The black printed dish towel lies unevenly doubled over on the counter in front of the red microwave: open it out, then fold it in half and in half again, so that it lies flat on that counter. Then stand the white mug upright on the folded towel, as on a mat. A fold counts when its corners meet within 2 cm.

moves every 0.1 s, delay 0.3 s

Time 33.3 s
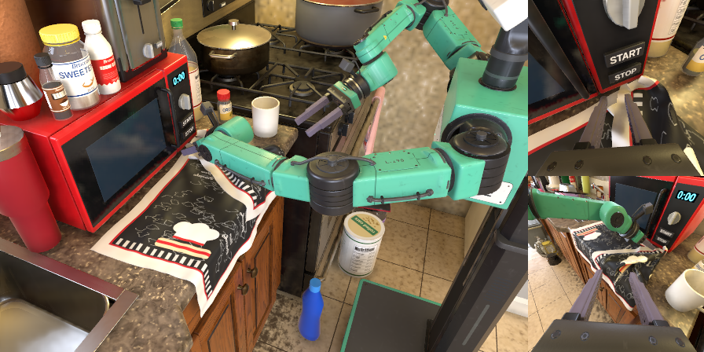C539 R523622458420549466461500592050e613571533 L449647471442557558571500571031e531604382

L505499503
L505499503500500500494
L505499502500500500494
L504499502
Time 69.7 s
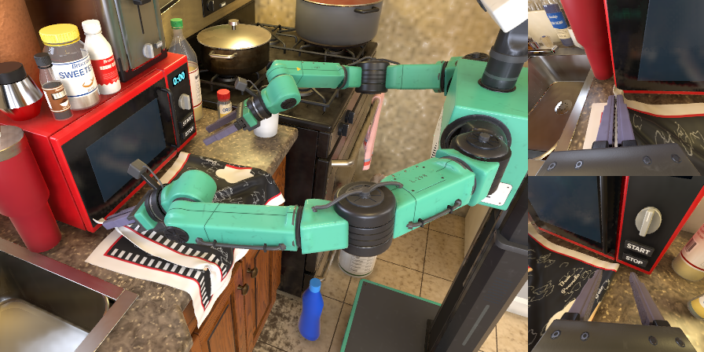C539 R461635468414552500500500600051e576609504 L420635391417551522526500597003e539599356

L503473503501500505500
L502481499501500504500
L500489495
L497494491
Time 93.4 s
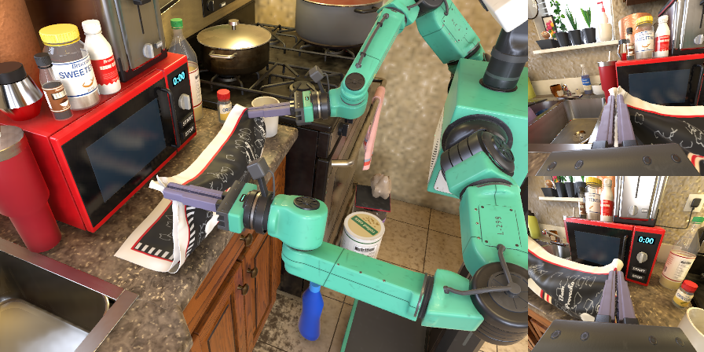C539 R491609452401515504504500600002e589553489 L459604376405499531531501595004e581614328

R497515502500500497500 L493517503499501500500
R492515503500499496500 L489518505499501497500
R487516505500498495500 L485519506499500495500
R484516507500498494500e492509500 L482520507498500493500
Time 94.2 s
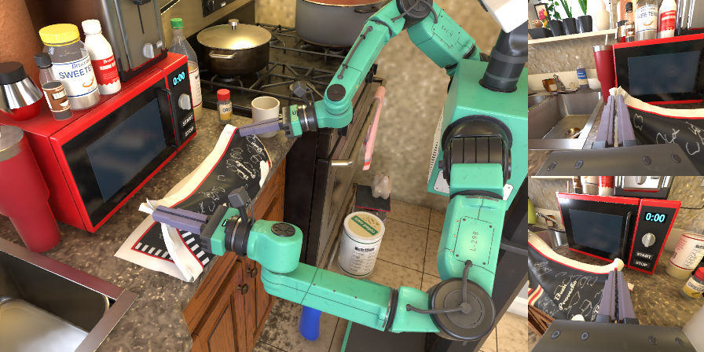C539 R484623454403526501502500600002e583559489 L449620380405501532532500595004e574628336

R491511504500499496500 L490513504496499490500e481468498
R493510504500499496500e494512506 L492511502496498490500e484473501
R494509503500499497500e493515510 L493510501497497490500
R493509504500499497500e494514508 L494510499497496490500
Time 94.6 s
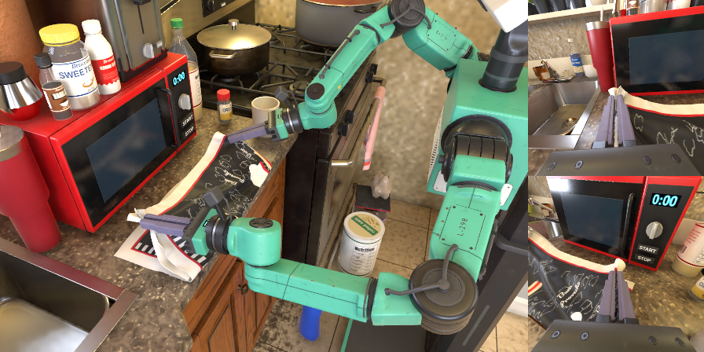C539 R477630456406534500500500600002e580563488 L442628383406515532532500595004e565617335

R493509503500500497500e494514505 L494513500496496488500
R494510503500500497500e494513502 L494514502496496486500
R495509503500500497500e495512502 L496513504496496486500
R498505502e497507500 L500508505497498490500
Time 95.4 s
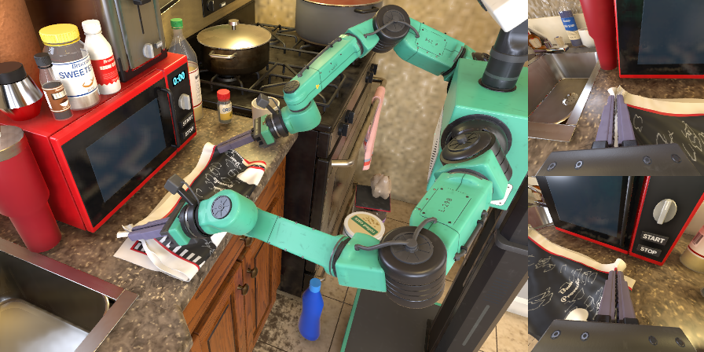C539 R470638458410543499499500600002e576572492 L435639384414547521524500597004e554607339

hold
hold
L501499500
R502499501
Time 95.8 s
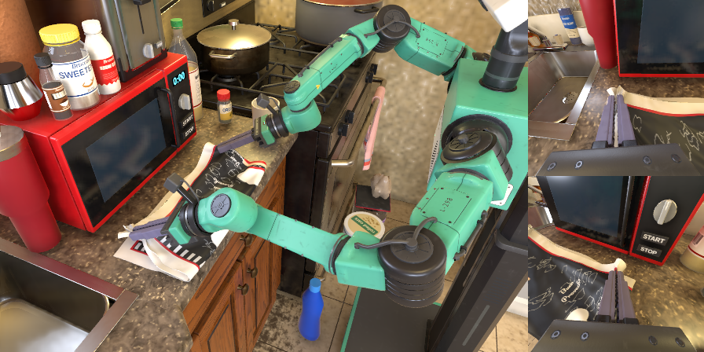C539 R471638458409542499499500600002e576572492 L435638384415548521524500597004e554606339

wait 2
L501498501
hold
R502506501500500499500 L501505501500500499500
R502516502500499498500 L501515502499500496500
R501521502500499497500 L500520502499500495500
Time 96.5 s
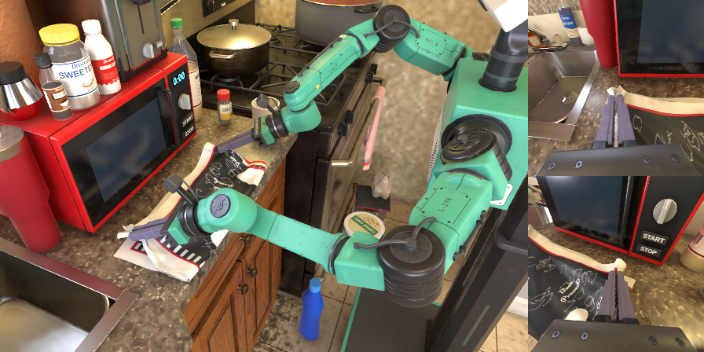C539 R471638458409542499499500600002e576572492 L435639384415548521524500597004e553607340

R500520503e495518504 L499519501499500495500
R500515502500500498500e497516506 L499514501499500496500
R501509502e497510501 L500508501499500497500
R501504502 L500504501
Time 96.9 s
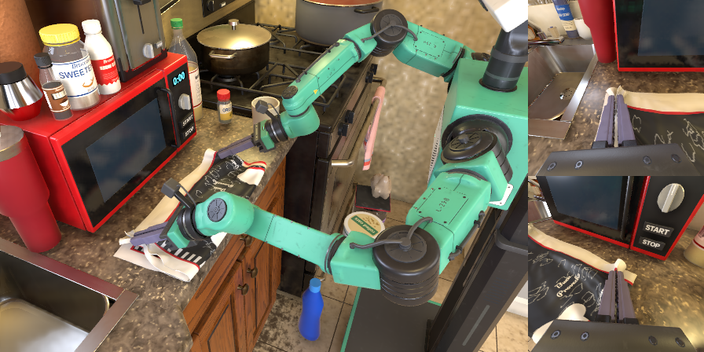C539 R471644459411545498498500600002e575576492 L434644384417552520524500597004e552608341

R499502502 L499502501
R497501502 L497500502
R495501503 L495500503
R492500505 L492500504
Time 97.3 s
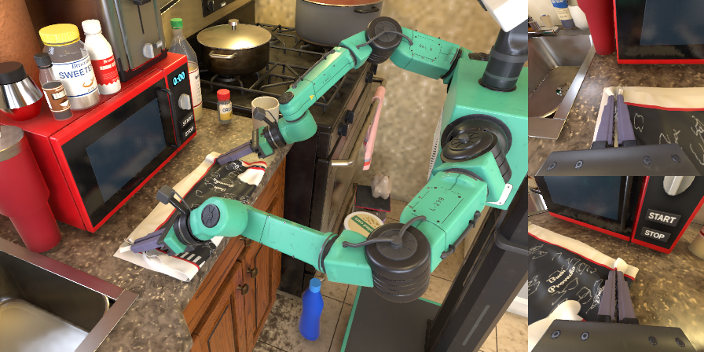C539 R470649460411546498498500600002e573580494 L433649384419556520524500597004e550609343

R489500505e497512500 L489500506
R486501506e497515500 L487500507
R484500508e497515498 L485499507
R488500506e497513498 L489500505
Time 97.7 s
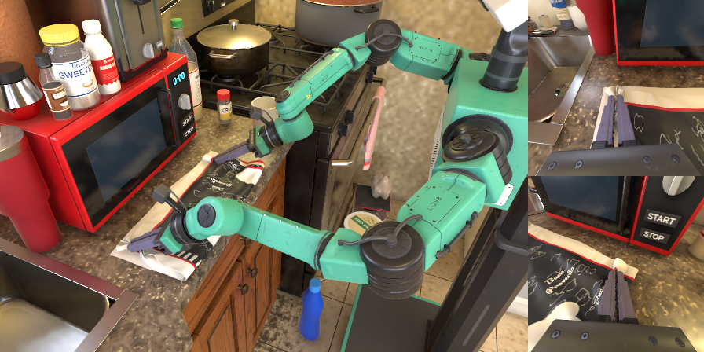C539 R467649461411546498498500600002e573581493 L431649385419556520524500597004e548610346

R495500503 L495500503
R500500502
hold
hold
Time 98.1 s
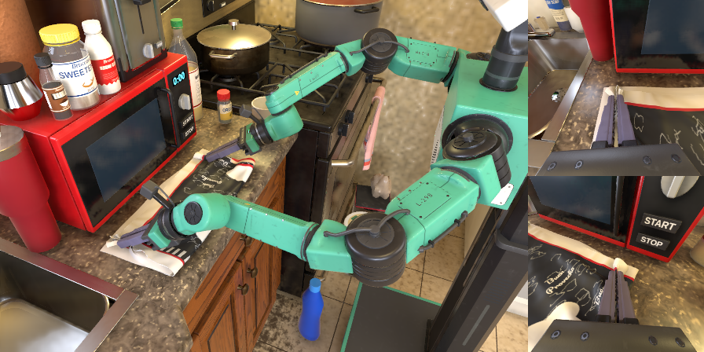C539 R461649463412547498498500600002e572587493 L425649388420556520524500597004e544611351

R501500501500500499510 L501499500500500500508
R501498503 L500498498
R501497506500501500524 L500496496500500500523
R502496507 L500495494
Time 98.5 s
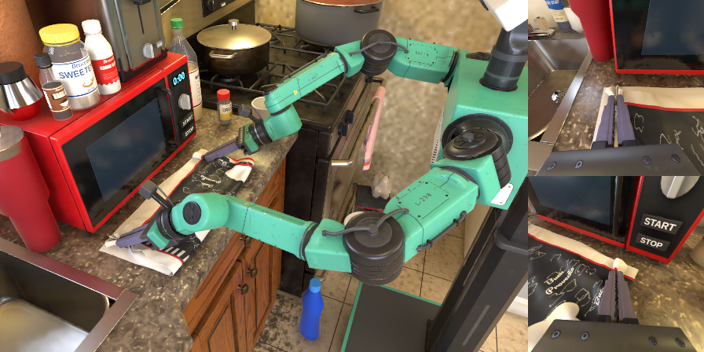C539 R461649463411546498498500600002e572587493 L425649388419556520524500597004e544612352

R503496507500500500510 L500495493500500500509
R502496507 L500496493
R503496507 L500497495
R506490504 L500496497
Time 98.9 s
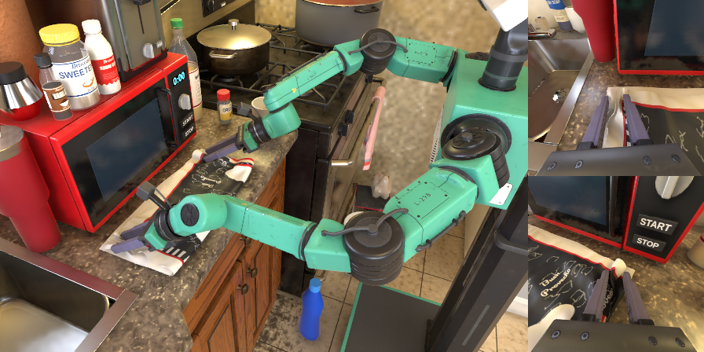C539 R460648465412547499499500600026e572587494 L424648386420556520524500597027e544611351

R511483500500500500504 L501495499
R515480497 L501494500
R517482493500500500504 L501494501500500500503
R514489483500498499500 L500496501
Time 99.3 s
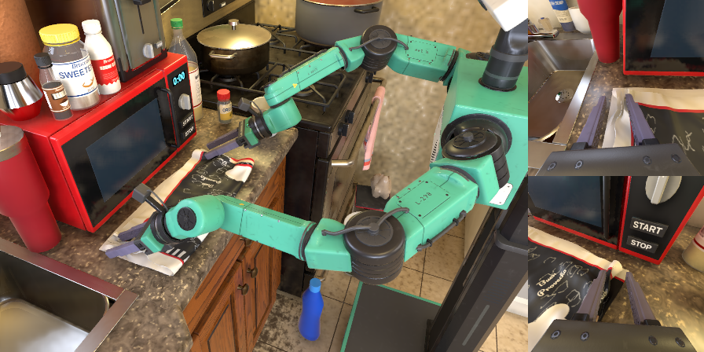C539 R461646467412547498498500600036e573585496 L423647384420556520524500597036e544610351

R509497472500494497507e498496490 L499498502
R503501457500490496500 L497500502499501499500
R498502444500487495506 L496500502
R495502439501486495500 L496500503499501499500
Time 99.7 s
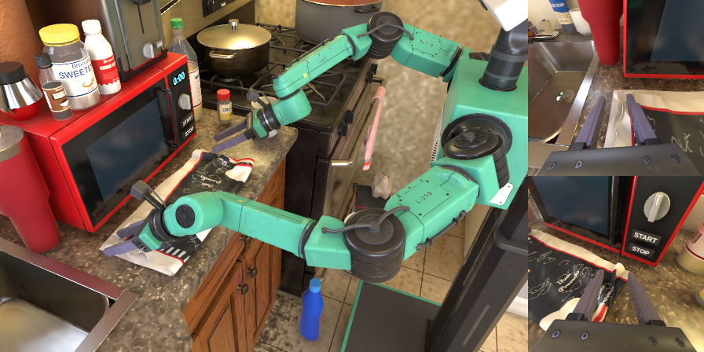C539 R467639464412548497497500600044e575578499 L423646384420556520524500597039e543610352

R494502440501486496503 L498500503499501498500
R495503451500488496500 L499499502
R496504465500492498500 L499498501
R497507479500496500500 L501499502
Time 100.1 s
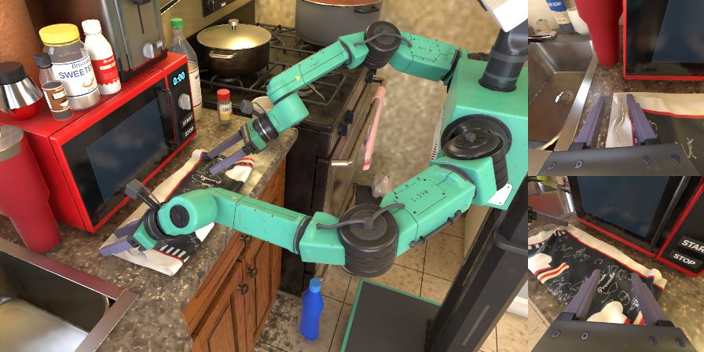C539 R466640441418554483480500598057e572583490 L421646385421557521526500597039e541610355

R499511490 L502499501500500500500
R501515496
R501517498
R502511499
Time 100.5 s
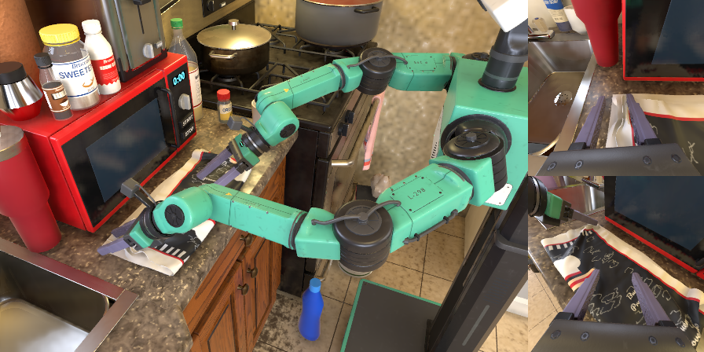C539 R463643425423558474468500595060e569595479 L420646385422559521526500597039e540609356

R502503501
hold
hold
L499502503502500499497
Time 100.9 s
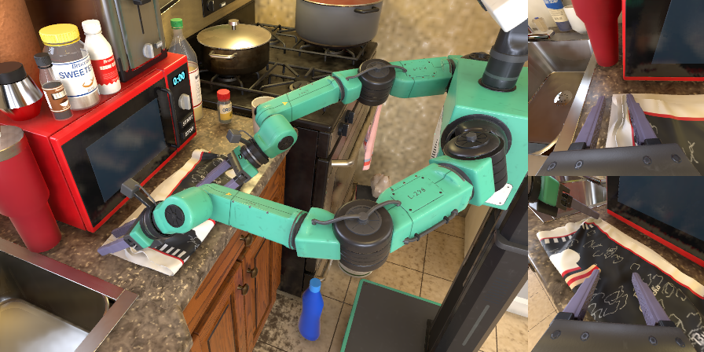C539 R462649423423558474468500595060e569600476 L420647385422559521526500597039e540609357

L497505505504500499500
L497505505504500499500
L499505502
L500503501
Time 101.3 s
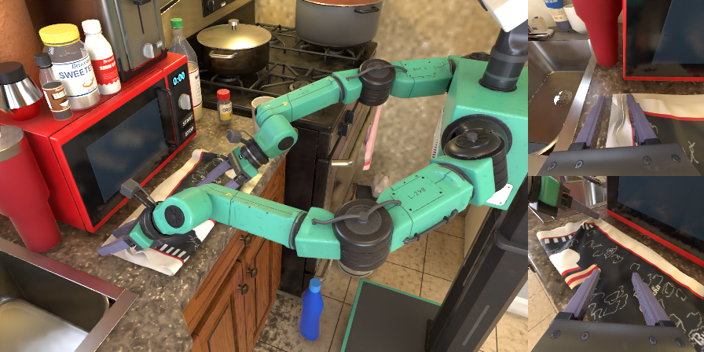C539 R462649423422557474468500595060e569600476 L419647385422559522526499597039e540609357

L501502501
hold
L502501502499500500491
L502501504
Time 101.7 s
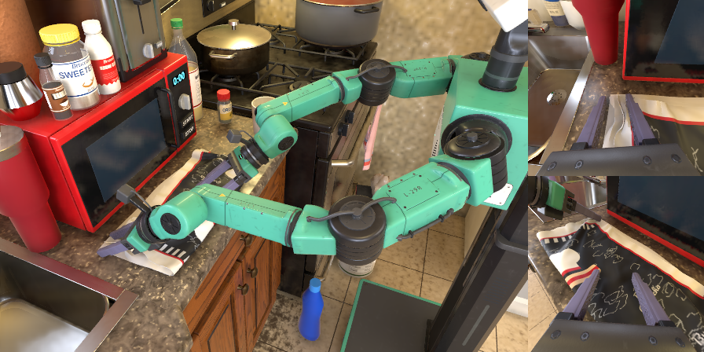C539 R462649423422557474468500595060e569600476 L418649386423559524526495596036e538610360

L502501504500499500491
L503501505
L503501505500500500491
L503501505499500500491
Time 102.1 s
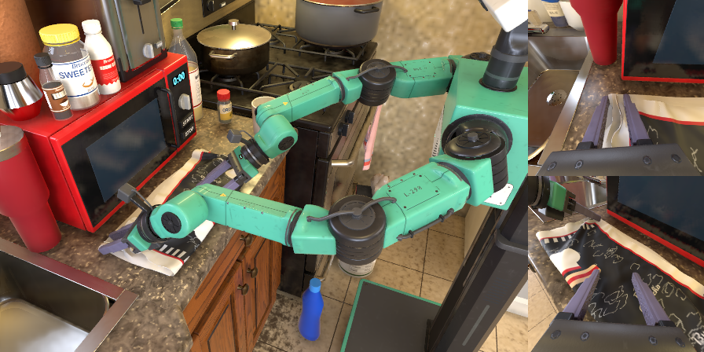C539 R462649423422557474468500595060e569600476 L418649387423559524526496596027e538610360

L503501504499500500496
L503501504
L502501504
L502501503500500499500
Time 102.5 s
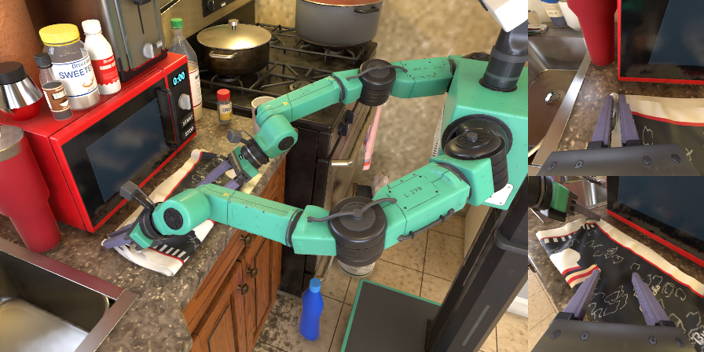C539 R462649423422557474468500595060e569600476 L418649389422558523525495597010e539611360

L502501503
hold
hold
hold
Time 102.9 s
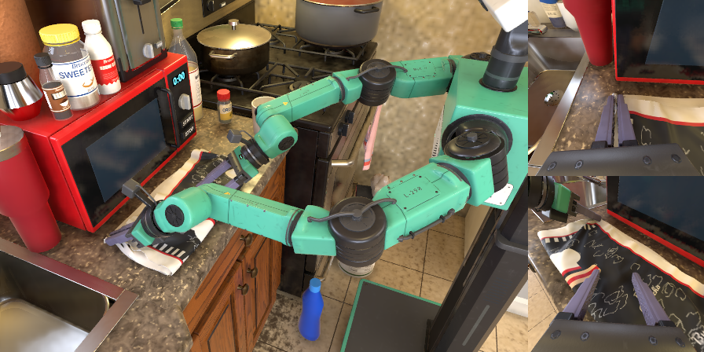C539 R462649423422557474468500595060e569600476 L419649390422558523526496597005e539611360

hold
L504498501
L505494501499500501500
L507488501499499503500
L509483502499498504500
L511479502499498504500
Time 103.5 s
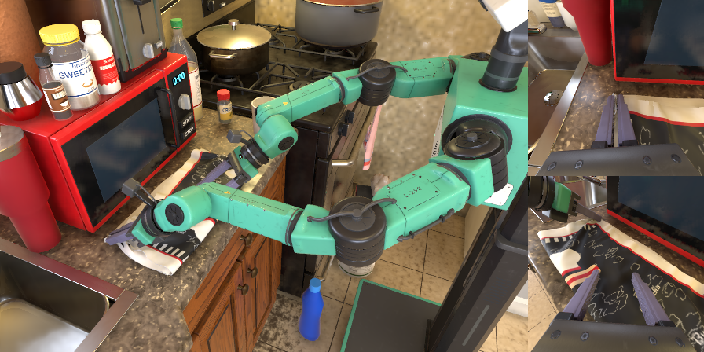C539 R462649423422557474468500595060e569600476 L419649390422559523526496597004e539611359

L512477502499498504500
L508484501499499503500
hold
hold
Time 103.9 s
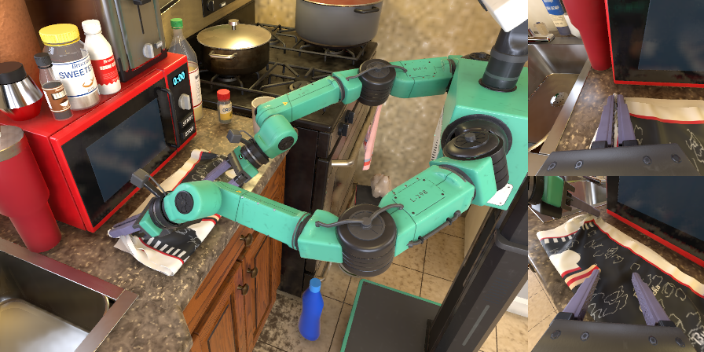C539 R462649423422557474468500595060e569600476 L422643391419555520523498597004e542610354

hold
hold
hold
L501505502
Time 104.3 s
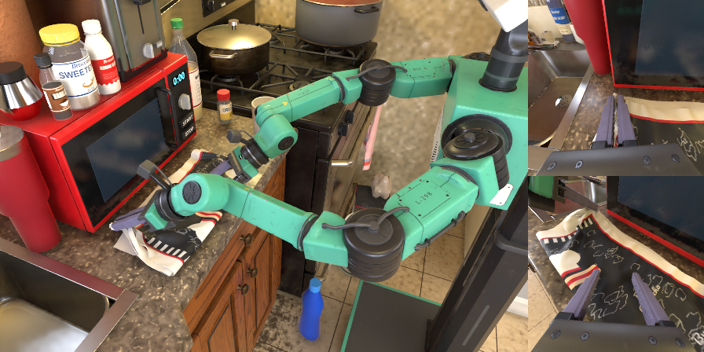C539 R462649423422557474468500595060e569600476 L424639391418553519523500597004e543610352

L501510503
L501512503499500499500
L501511502
L501510501500500499500
L502509501500500499500
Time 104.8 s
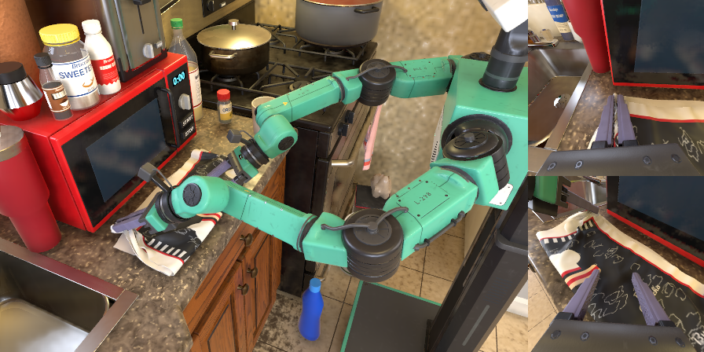C539 R462649423422557474468500595060e569600476 L424641391418553519523500597004e543611352

L502508501500500499500
L502507501500500499500
L501504501
L501501501
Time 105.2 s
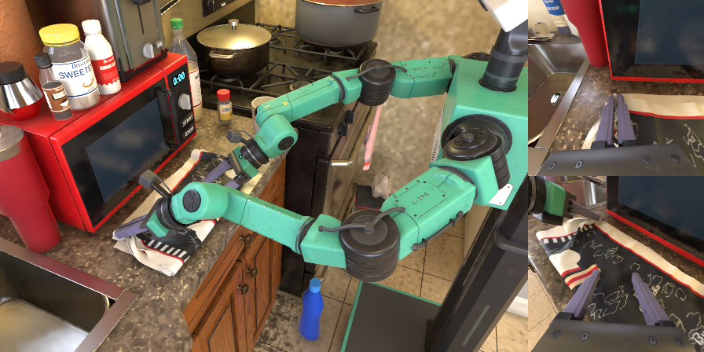C539 R462649423422557474468500595060e569600476 L424647392419555519523500597004e542612354

hold
hold
L500499495499499499520
L499499490499499499537
L499499489
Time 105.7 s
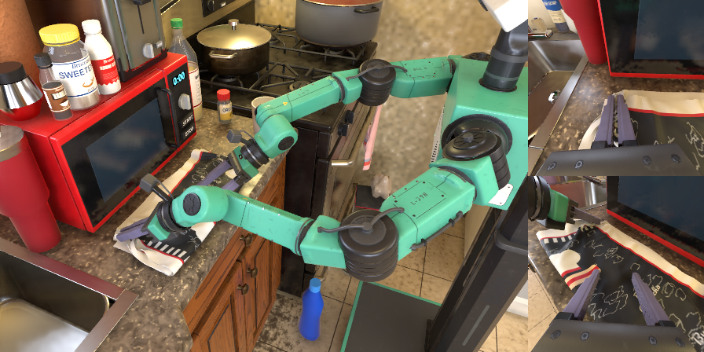C539 R462649423422557474468500595060e569600476 L424649392419556519523500597004e542613354

L499498491500500500522
L500498494
L500499497
hold
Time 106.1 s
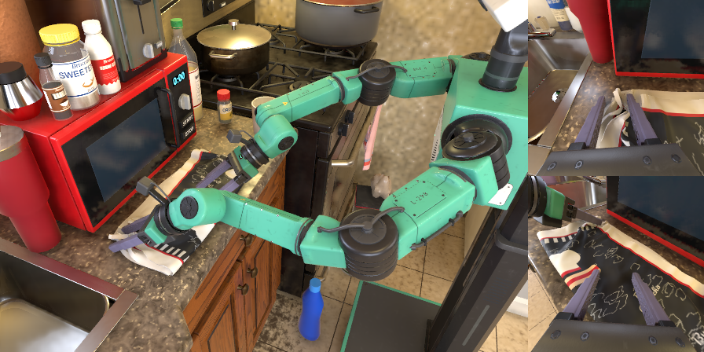C539 R462649423422557474468500595060e569600476 L423649388419556518522500598047e542612354

hold
hold
L504494501500501501500
L506489501
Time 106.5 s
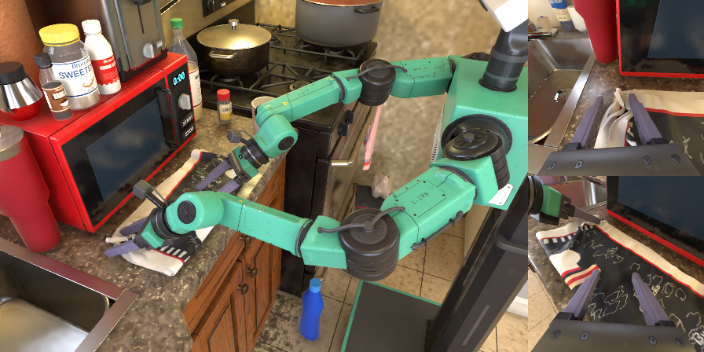C539 R462649423422557474468500595060e569600476 L423648387419557518522500598047e542611354

L508486499500500500500
L509485498500500498500
L511484497499500496500
L512484497499500495500
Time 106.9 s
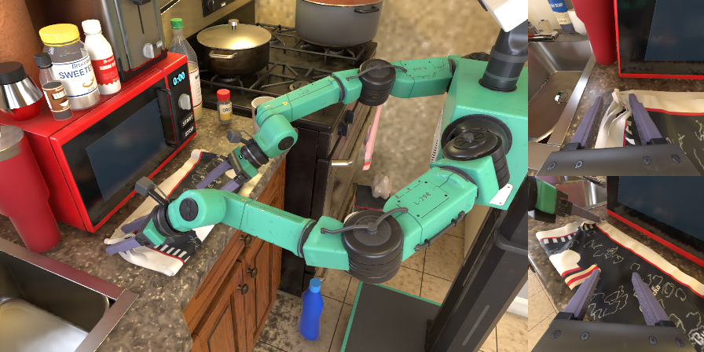C539 R462649423422557474468500595060e569600476 L424646387419556519523500597047e543611352

L509490498499500496500
L504496500
hold
hold
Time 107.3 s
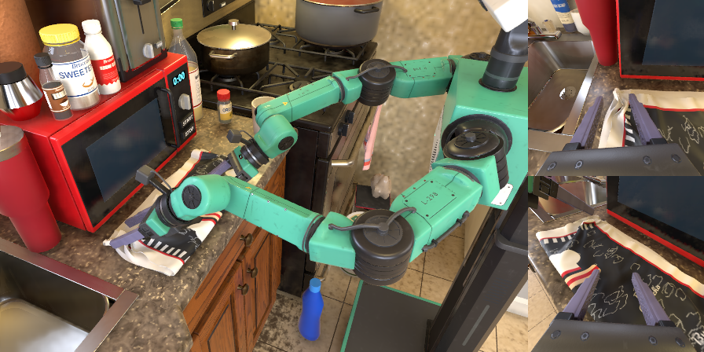C539 R462649423422557474468500595060e569600476 L428639385422560518522500597047e545607349

R503492503 L505492498
R502485506500499500490 L510484496500500499500
R501482512500501500500 L516478494
R499483520500504500474 L521476492501499500500
